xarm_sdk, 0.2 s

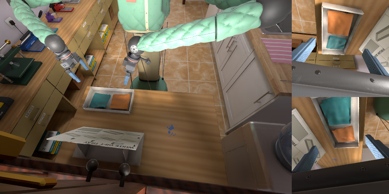R 570 -319 253, 17 35 -92, -98 -1 -18, 110. L 569 -28 256, 17 -34 -92, 98 0 18, 110. Base. Camera 1078 174 868, -52 -11 -85, -12 99 -5
right.set_servo_cartesian([570.1, -318.9, 253.4, -168.8, 20.0, -85.5])
right.set_gripper_position(849)
left.set_servo_cartesian([569.2, -28.2, 256.2, 169.0, 19.8, 86.4])
left.set_gripper_position(850)
base.move(0.0, 0.0, 0.0)

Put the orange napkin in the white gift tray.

right.set_servo_cartesian([570.0, -318.8, 253.3, -168.8, 20.0, -85.5])
left.set_servo_cartesian([568.9, -28.3, 256.2, 169.0, 19.8, 86.3])
base.move(0.0, 0.1, 0.0)
